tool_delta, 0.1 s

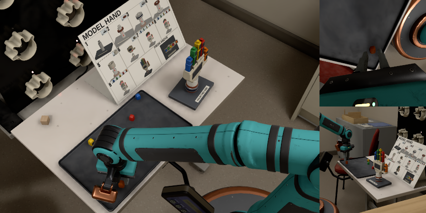R -134 1040 465, 0 100 0, 98 0 -17, 28. Camera 1089, -1 81 58, 100 1 0

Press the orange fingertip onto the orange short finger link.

R501500500
